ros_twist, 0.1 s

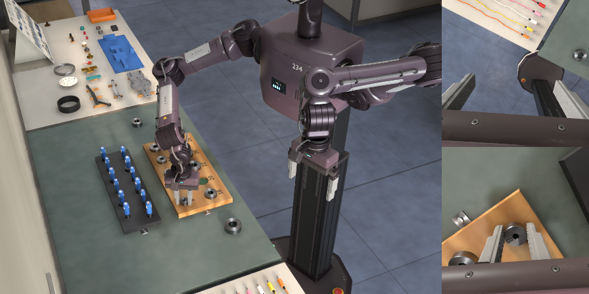R 442 -175 15, 0 0 -100, 63 -78 0, 31. L 428 323 400, 0 0 -100, 0 -100 0, 110. Base. Camera 1320 921 1350, -55 -56 -62, -71 70 -1

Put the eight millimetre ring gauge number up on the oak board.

right_twist: {linear: {x: 0.000, y: 0.000, z: 0.000}, angular: {x: 0.00, y: 0.00, z: 0.00}}
right_gripper: {position: 0.044}
left_twist: {linear: {x: 0.000, y: 0.000, z: 0.000}, angular: {x: 0.00, y: 0.00, z: 0.00}}
left_gripper: {position: 0.110}
cmd_vel: {linear: {x: 0.000, y: 0.000}, angular: {z: 0.00}}
